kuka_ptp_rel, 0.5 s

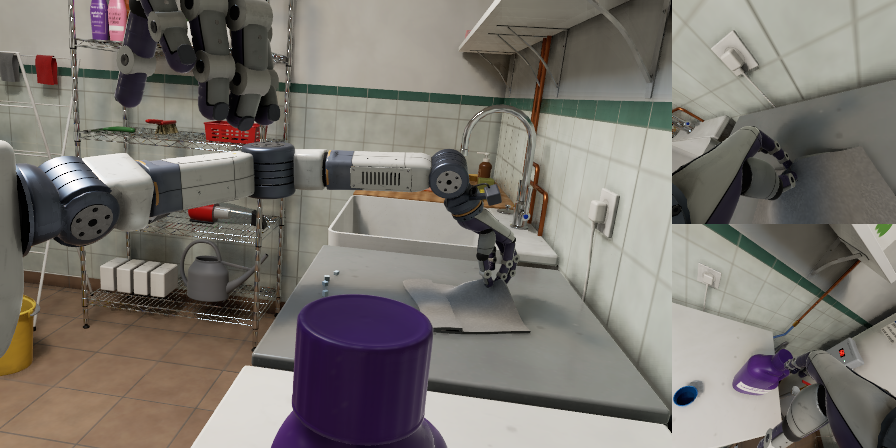R joints 125 0 -73 63 -99 104 -119, 538 72 1220, 0 0 -100, 100 0 0, 96, tips 15 -12 123, 21 106 124, 4 106 125, -13 107 122, -28 104 102. L joints -22 95 24 57 76 -60 37, 439 821 904, 7 -5 -100, -46 -89 1, 20, tips 20 -39 124, 21 -57 126, 4 -90 126, -12 -107 121, -28 -83 109. Torso joints 554. Base. Camera 803 -118 1228, -60 76 -24, 77 63 7

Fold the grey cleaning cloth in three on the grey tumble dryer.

L: PTP_REL {A1 3.53, A2 -2.60, A3 1.85, A4 -0.75, A5 2.73, A6 -0.38, A7 -15.17}
L: GRIP(4.2)
